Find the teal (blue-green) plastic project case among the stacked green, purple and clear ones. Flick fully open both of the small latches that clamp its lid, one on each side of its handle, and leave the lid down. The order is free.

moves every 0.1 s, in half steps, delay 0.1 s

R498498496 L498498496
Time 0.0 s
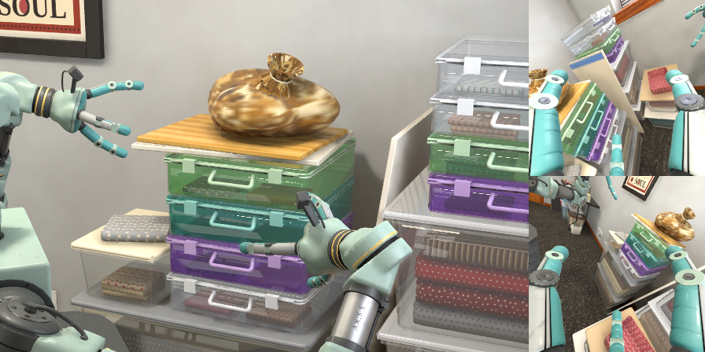C514 R513615591450524583586506550142t500418647i571541647m429541647e511647499 L433584679596526506508496400142t500582647i571459647m429459647e353632690

L505518515499496507500
L516548542496492519500
L524576568495488528500
L524590580496486534500
L521592583496484537500
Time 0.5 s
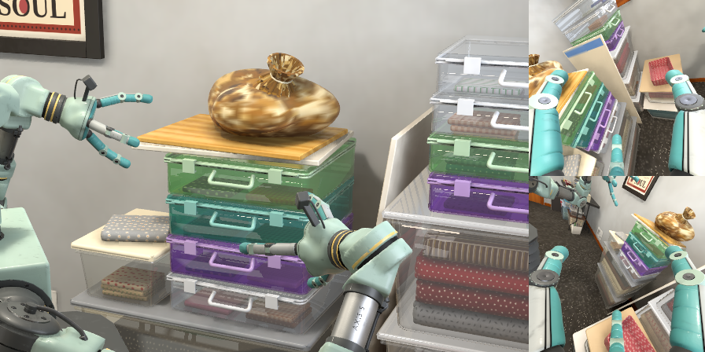C514 R513615591450524583586507550142t500418647i571541647m429541647e511647499 L436593687592537510513495401142t500582647i571459647m429459647e353634689

L517592581496482537500
L514592582496482537500
L510592580494482538500
L506592582494482541500
L502590583494482541500
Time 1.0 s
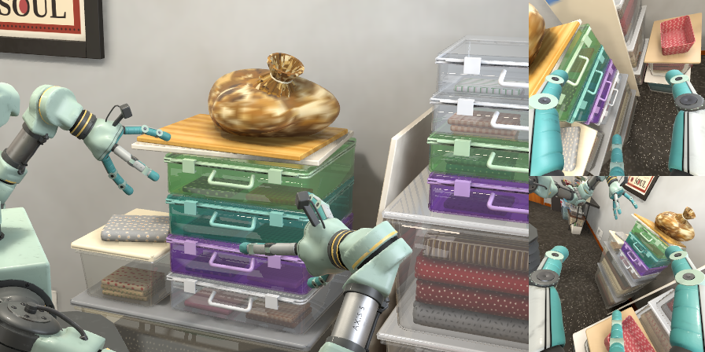C514 R513615591450524583586507550142t500418647i571541647m429541647e511647499 L440618708574565519528497404142t500582647i571459647m429459647e351632689

L497588582496480543500
L493586581494480541500
L490582578496480543500
L487576575494482541500
L489556558497486533500
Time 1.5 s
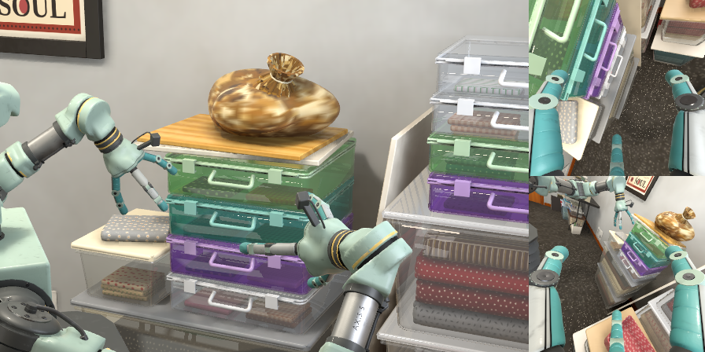C514 R513615591450524583586507550142t500418647i571541647m429541647e511647499 L438638727546585524541504409142t500582647i571459647m429459647e353621690

L493528531499490518500
L495506509
hold
L496496496500500500500
L498496496
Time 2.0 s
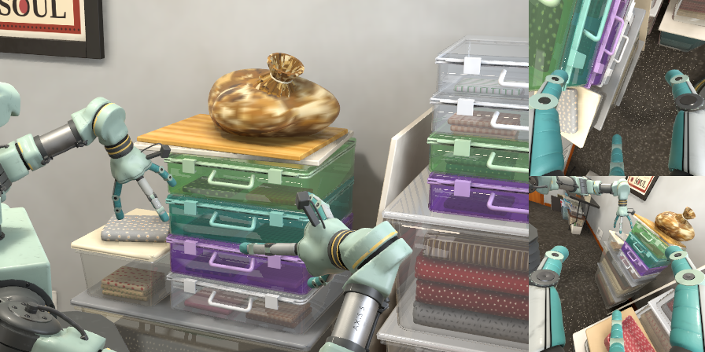C514 R513615591450524583586506550142t500418647i571541647m429541647e511647499 L437642731538589525544507411142t500582647i571459647m429459647e354617691

hold
hold
L510506504
L527522515
L543538524
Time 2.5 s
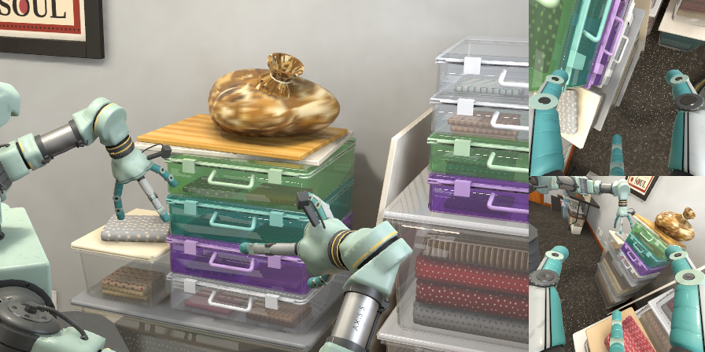C514 R513615591450524583586506550142t500418647i571541647m429541647e511647499 L439644733538589525544506411142t500582647i571459647m429459647e355614691

L551544528
L542540528
L529532527
L513524521
R497496497 L503520511
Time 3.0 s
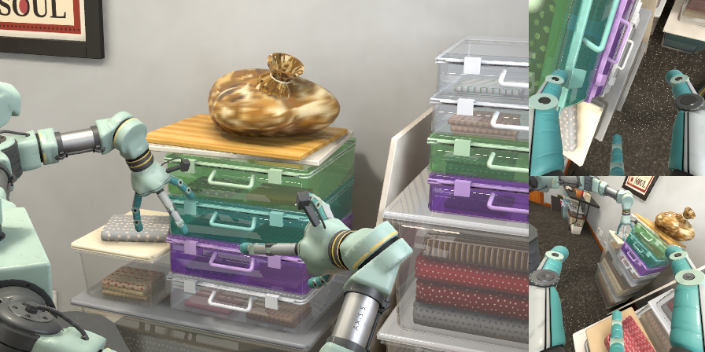C514 R513615591450524583586507550142t500418647i571541647m429541647e511647499 L447653739537590525544506411142t500582647i571459647m429459647e361607692

L497512500
L495506490
L494506483
L489508474i497501501
L486514468
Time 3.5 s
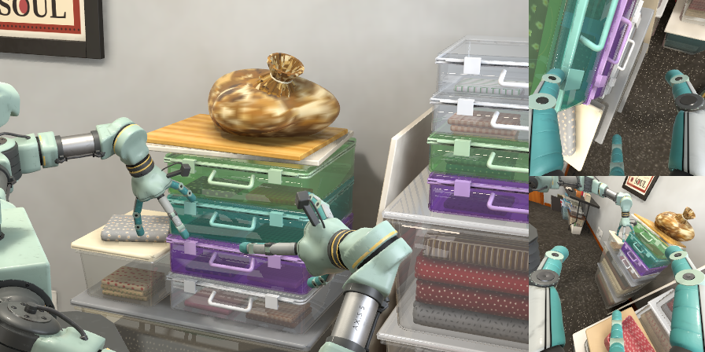C514 R513615591450524583586507550142t500418647i571541647m429541647e511647499 L447655738538589526544507411142t500582647i575457645m429459647e361609692

L485522467i494503503
L486530474i494503503
L491538481
L494538489i496501502
L496532493
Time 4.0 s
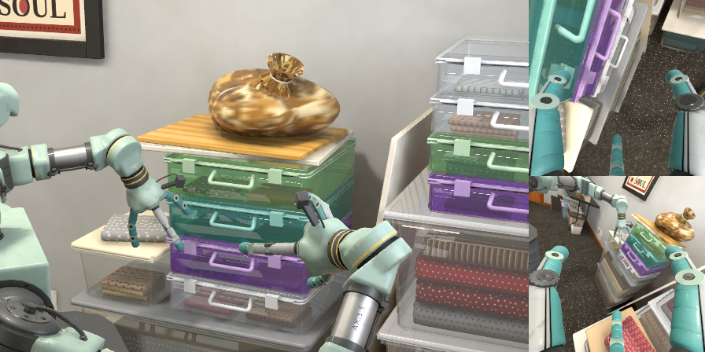C514 R513615591450524583586506550142t500418647i571541647m429541647e511647499 L445661733538589526544507411142t500582647i570461647m429459647e357615692

L493522490i499499500
L489512482
L507492469493500502500
L537470455492502500500i492502503
L569454447490504499500i491504504e557420509
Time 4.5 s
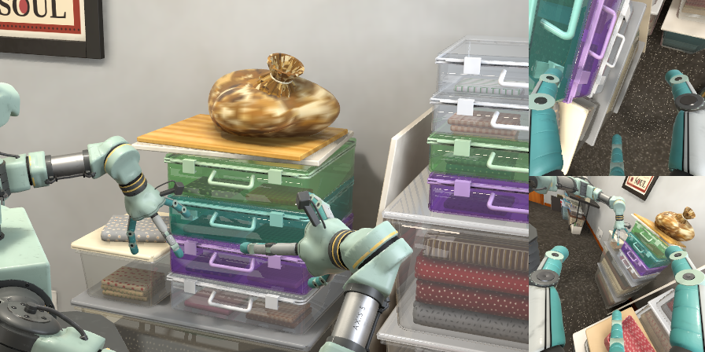C514 R513615592450524583586507550142t500418647i571541647m429541647e511647499 L445663730539588526544506411142t500582647i574457645m429459647e355618691

L589448449491504497500i498501501
L597454454491504495500i502500500
L601462462491504495500
L602466467493504493500i502500499
L604470468493504493500
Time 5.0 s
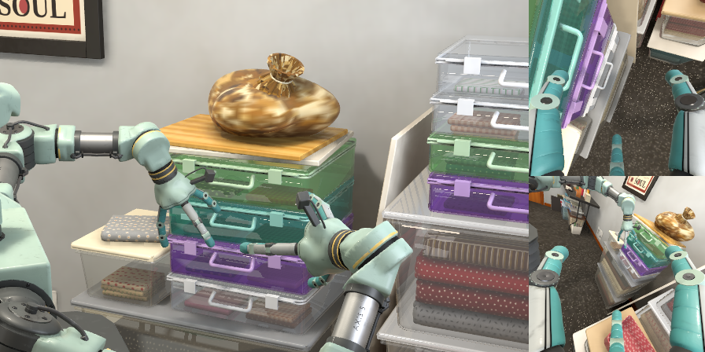C514 R513615591450524583586507550142t500418647i571541647m429541647e511647499 L468653719542589518542499409142t500582647i571459647m429459647e374598692

L605474469493504493500
L606480471493504493500e604476491
L584486477e582490491
L548492484498502496500
L514494494
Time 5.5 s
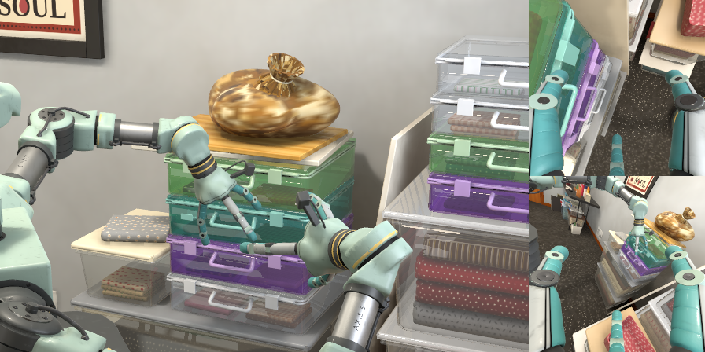C514 R513615591450524583586507550142t500418647i571541647m429541647e511647499 L488650714545588513540493408142t500582647i571459646m429459647e391592691

hold
hold
hold
hold
hold
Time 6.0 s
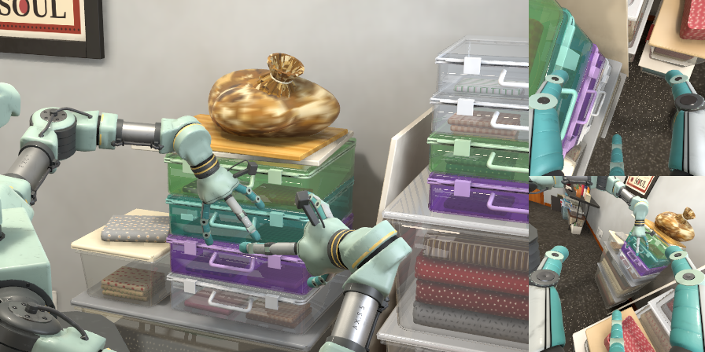C514 R513615591450524583586506550142t500418647i571541647m429541647e511647499 L489650714546588513539493408142t500582647i571459646m429459647e392592691

L497494494
L496492496
hold
hold
hold
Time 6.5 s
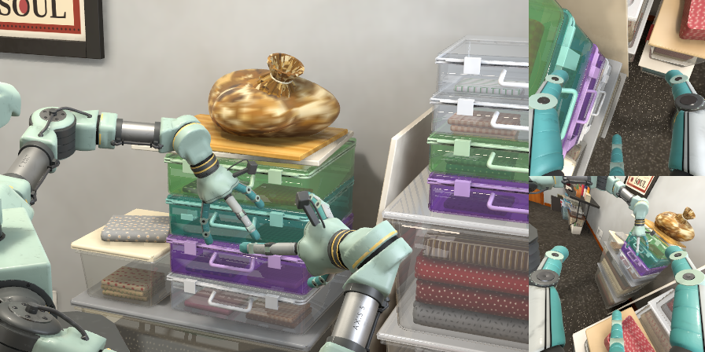C514 R513615591450524583586506550142t500418647i571541647m429541647e511647499 L488649714546588513539493408142t500582647i571459646m429459647e392592691

L534502504
L564508513
L567514522e590496483
L541520524e560504488
L513518518e531504493
L499516507e518506498
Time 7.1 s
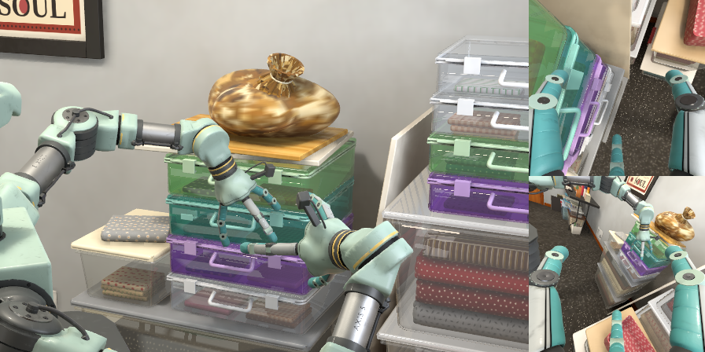C514 R514615591450524583586507550142t500418647i571541647m429541647e511647499 L498652717546588513539493408142t500582647i571459646m429459647e404591688

L496508496e511498497
L494508489i500498500e507494496
L492508479e501494499
L488510472i496499502
L486518468
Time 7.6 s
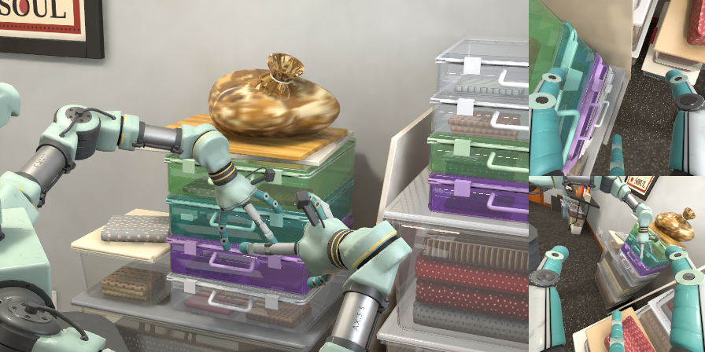C514 R513615591450524583586507550142t500418647i571541647m429541647e511647499 L498655717547587514539494408142t500582647i576457644m429459647e403590688

L486526471i493502503
L488534478i493502503
L492538485i494501502
L494536492
L496526493
